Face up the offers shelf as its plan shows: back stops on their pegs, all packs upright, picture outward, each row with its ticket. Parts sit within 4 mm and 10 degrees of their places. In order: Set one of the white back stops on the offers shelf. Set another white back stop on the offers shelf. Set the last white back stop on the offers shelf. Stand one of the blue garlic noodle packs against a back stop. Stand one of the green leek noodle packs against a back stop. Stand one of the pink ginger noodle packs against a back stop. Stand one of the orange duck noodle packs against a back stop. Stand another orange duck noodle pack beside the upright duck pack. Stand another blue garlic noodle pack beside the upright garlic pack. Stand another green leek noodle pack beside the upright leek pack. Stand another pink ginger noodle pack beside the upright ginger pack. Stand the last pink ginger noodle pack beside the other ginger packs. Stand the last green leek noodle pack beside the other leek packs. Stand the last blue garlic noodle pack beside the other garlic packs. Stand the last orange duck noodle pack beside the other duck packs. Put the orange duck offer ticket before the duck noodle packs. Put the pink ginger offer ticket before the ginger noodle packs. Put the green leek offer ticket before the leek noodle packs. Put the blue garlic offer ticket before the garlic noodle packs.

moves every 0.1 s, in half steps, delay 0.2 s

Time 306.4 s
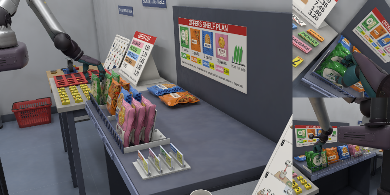C517 R431605664506600499594494533034t515520625i520569625m504569625r488569622l472567609e359487685

R506468499t500498500i500505500m500504500r500505500
R506462499t500501500i500501500r500501500
R506450499t500502500
R504436500
R504430498
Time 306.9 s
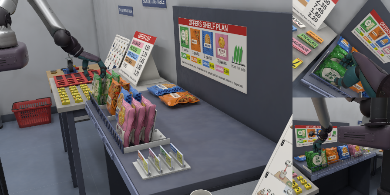C517 R432598664506600499594494533044t515517625i520576625m504576625r487576622l472578609e359479681

R501434497e481430449
R498448496e483446457
R498462496
R498476496
hold
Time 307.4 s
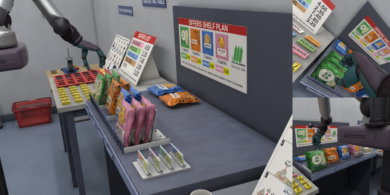C517 R433586664506600499594494533043t515518625i520576626m504576625r487576622l472578609e356465671

hold
hold
B501500500
B509500500
R499500498 B523500500
B538500500
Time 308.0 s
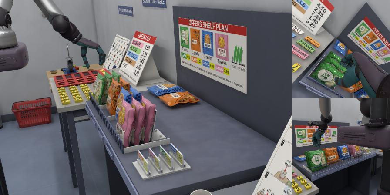C517 R433585664507600499594494533043t515518625i520576626m504576625r487576622l472578609e357464670

B548500500
B551499500
B548499500
B538500500
B524500500
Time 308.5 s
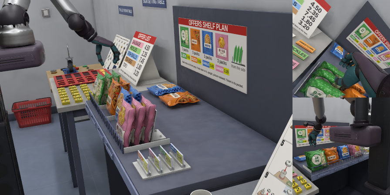C517 R455585671506600499594494533043t515518625i520576626m504576625r487576622l472578609e380464677

hold
hold
hold
hold
hold
